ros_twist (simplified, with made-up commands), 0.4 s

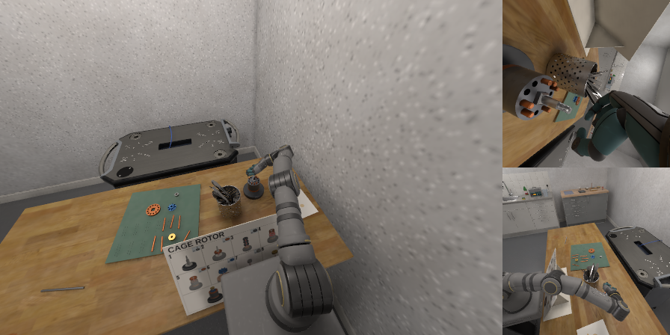R 617 -39 172, 65 52 -56, -62 78 0, 8, tips 14 25 90, 15 54 92, 5 37 62. Base. Camera 18 134 817, 67 -21 -71, -30 -95 0

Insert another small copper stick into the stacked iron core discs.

twist: {linear: {x: -0.013, y: 0.025, z: 0.036}, angular: {x: 0.00, y: 0.04, z: -0.03}}
gripper: {position: 0.005}
thumb: {thumb_x: 0.000, thumb_y: 0.003, thumb_z: -0.001}
index: {index_x: 0.000, index_y: -0.006, index_z: -0.001}
middle: {middle_x: 0.000, middle_y: 0.000, middle_z: 0.000}
cmd_vel: {linear: {x: 0.000, y: 0.000}, angular: {z: 0.000}}
